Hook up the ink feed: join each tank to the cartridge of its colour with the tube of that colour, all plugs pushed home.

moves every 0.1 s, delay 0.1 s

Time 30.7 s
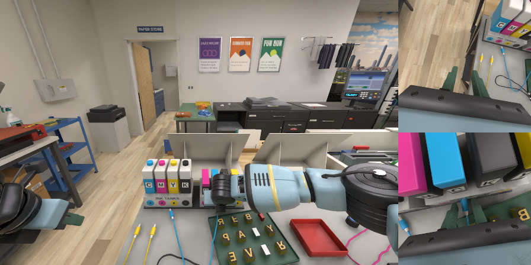C521 R518624359500588548600500500032e582550300 L420584313500587550600501500033e357547243 E500522

R499492493
R497486493
R495483492499500501500
R489480489
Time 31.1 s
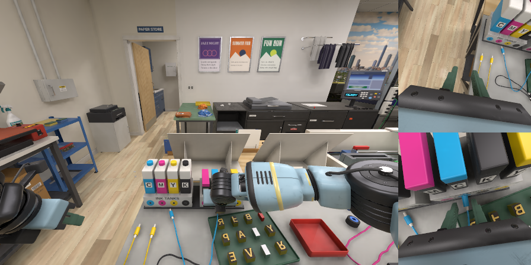C521 R517620357500588548600500500032e583548300 L420584313500587550600501500033e357547243 E500522

R484479486500500500500
R475479483e484486502
R469482481
R466485480
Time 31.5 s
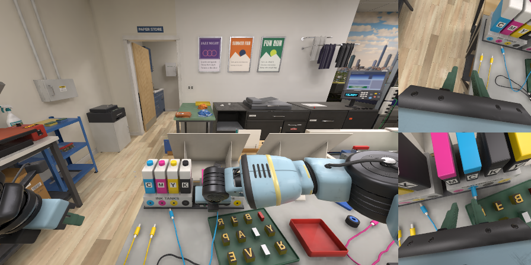C521 R509611351500588548600501500032e580543301 L420584313500587550600501500033e357547243 E500522

R467489480500501500500
R466491482501501500500e471493503
R465496483
R464499483
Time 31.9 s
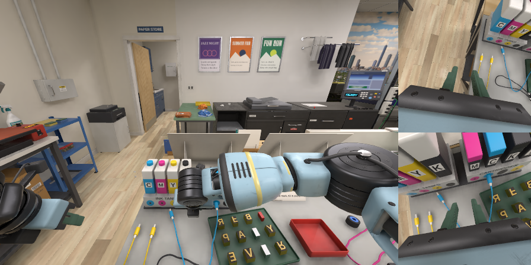C521 R494606342500588548600500499032e569539301 L420583313500587550600501500033e357547243 E500522

R462499483
R462502484501500500500e464502497
R462505485
R463508486
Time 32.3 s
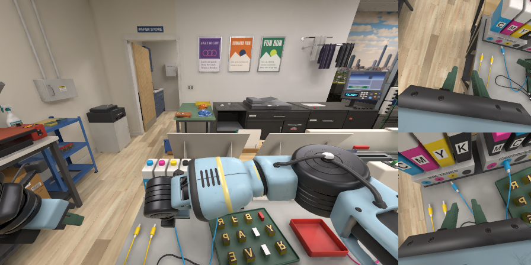C521 R478607335500587549600500499032e554541302 L420584313500586550600501500033e357547243 E500522

R464514486
R468515490e468510493
R474517494501501501500
R481518498
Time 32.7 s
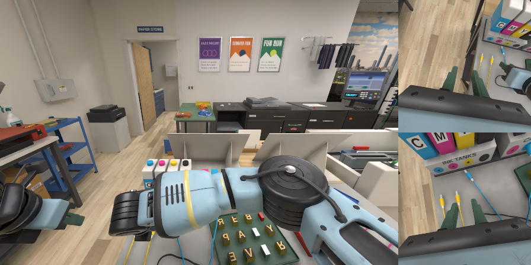C521 R463613330501587549600500499032e539545299 L420584313500587550600501500033e357547243 E500522

R486516500e487517496
R491514501500499500500
R495510501e497515499
R498505501
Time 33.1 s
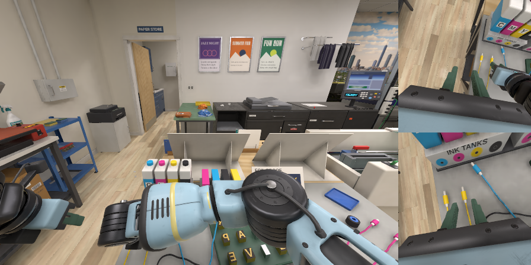C521 R458619330500587550600501498032e532551297 L420584313500587550600501500033e357547243 E500522

hold
hold
hold
R500504503
R500508506
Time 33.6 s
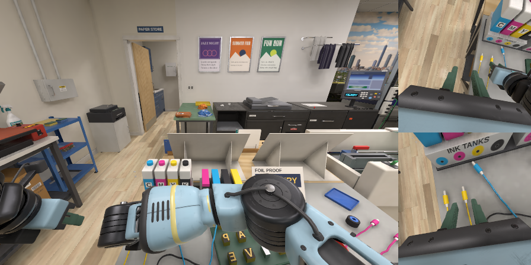C521 R457620330500587550600501499032e532553297 L420583313500587550600501500033e357547243 E500522

R500512508
R500514509e498515498
R501515510e499520498
R501515509501501499500
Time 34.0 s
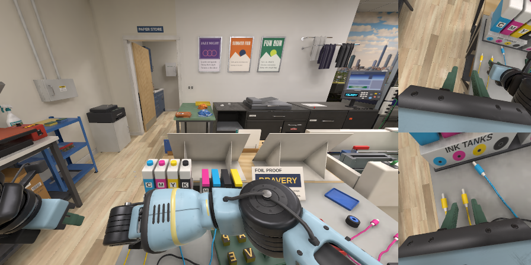C521 R458625334500587550600501499032e531558296 L420584313500587550600501500033e357547243 E500522

R501513507
R500509505
hold
hold
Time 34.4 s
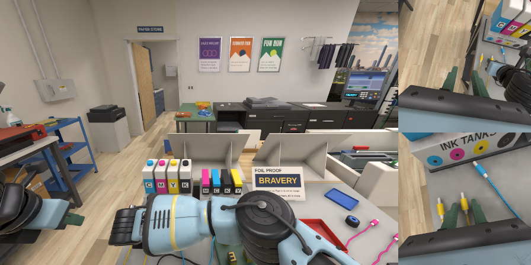C521 R458631337502586550600500498032e530563295 L420584313500587550600501500033e357547243 E500522

hold
R500500500500500500469
hold
hold
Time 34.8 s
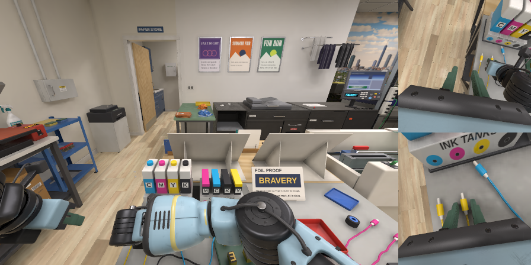C521 R458631337501586550600500498020e530563295 L420584313500587550600501500033e357547243 E500522

hold
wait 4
R500496500
R501491500
R502485500
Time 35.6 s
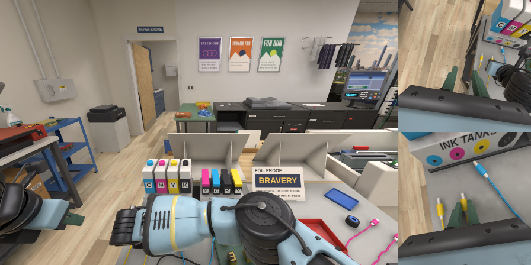C521 R458630337501586550600500498013e530563295 L420584313500587550600501500033e357547243 E500522

R504481499
R506477499
R507473499
R509469500
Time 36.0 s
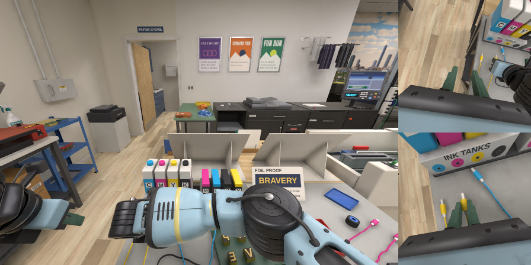C521 R459622337501586550600500498013e533559297 L420584313500587550600500500033e357547243 E500522

R512467501e515478506
R517467502
R523469503
R529471504
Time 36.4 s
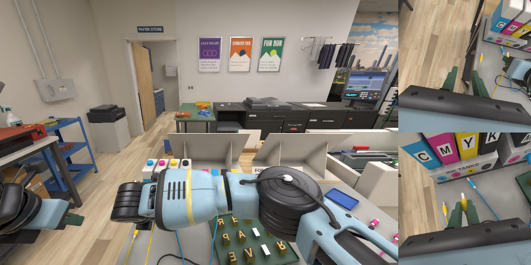C521 R465608337501586550600500498013e540550300 L420584313500587550600500500033e357547243 E500522

R532476505
R534480506e535485504
R537485507499499500500
R538489507
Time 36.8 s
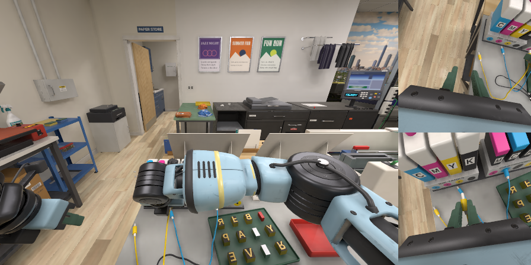C521 R478597339501586550600500498013e554543302 L420583313500587550600500500033e357547243 E500522

R538491507500500500500
R538494506e536494497
R538496506500500500500
R538498506
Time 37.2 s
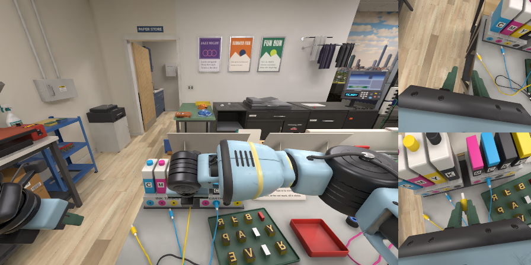C521 R495593341500586550600500499013e570540302 L420583313500587550600500500033e357547243 E500522

R538502507
R537503508
R537503509e533500490
R538504509
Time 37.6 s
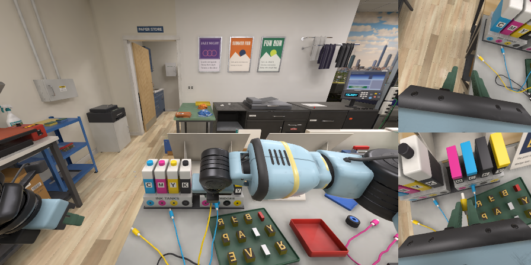C521 R511593345500587550600500499013e586541299 L420584313500587550600500500033e357547243 E500522

R539504509500499500500
R539509508
R538511509
R532519508e523508489
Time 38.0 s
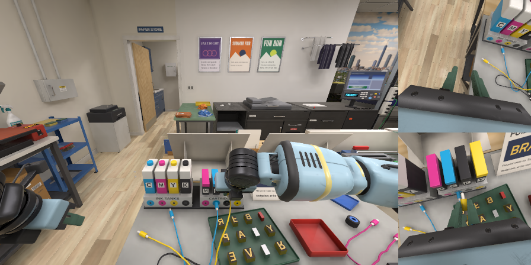C521 R528596349499587550600501500013e600543294 L420584313500587550600500500033e357547243 E500522

R525526508
R516532507
R508535505
R503537503
